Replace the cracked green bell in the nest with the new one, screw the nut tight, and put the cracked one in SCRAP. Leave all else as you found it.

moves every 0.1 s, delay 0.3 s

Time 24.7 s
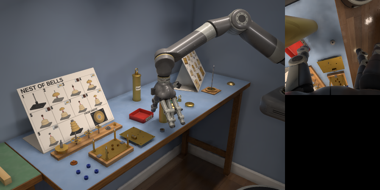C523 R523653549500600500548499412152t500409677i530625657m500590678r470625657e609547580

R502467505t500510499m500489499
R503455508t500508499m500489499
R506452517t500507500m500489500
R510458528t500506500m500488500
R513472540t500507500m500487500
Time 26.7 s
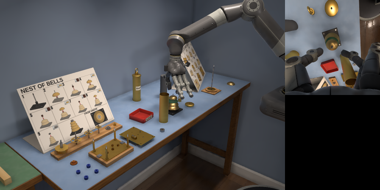C523 R542643606500600500548500412052t500460668i530620661m500535663r470621660e632534603

Rt500499499i500503497m500502501r500502498
Rt500497498
Rt500496497m500509502
Ri500505496r500503497
R500500500m500501500
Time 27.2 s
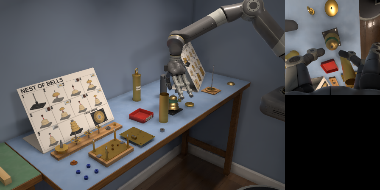C523 R542643606500600500548500412049t500463662i530621660m500535664r470622659e632534603

R500505500i500503497
R500511500
R500519500
R501524499
R501520499
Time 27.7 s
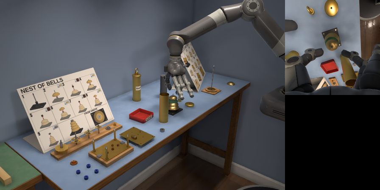C523 R542646606500600500548500412053t500461662i530625657m500537664r470622659e631535603

R500513500500500500500
R500506500
R500503500
hold
hold
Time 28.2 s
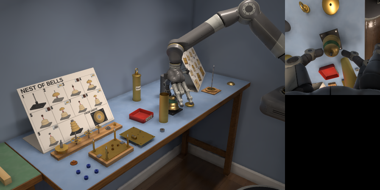C523 R542655606500600500548500412053t500461661i530625657m500537664r470622659e629539605

Rt500502498m500497496r500502498
Rt500512496m500488496
Rt500512497m500488497
Rt500498501m500490499r500503497
Ri500499501m500498499
Rt500498500i500494505m500496497r500500499
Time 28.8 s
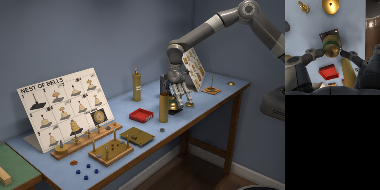C523 R542655606500600500548500412038t500468659i530625657m500530661r470621660e629539605

Rt500501500i500493506m500498498r500496503
Rt500504497i500492506m500497499r500495504
Ri500492506r500496503
Rt500503497i500492506
Rt500504498i500492505m500495499r500499500
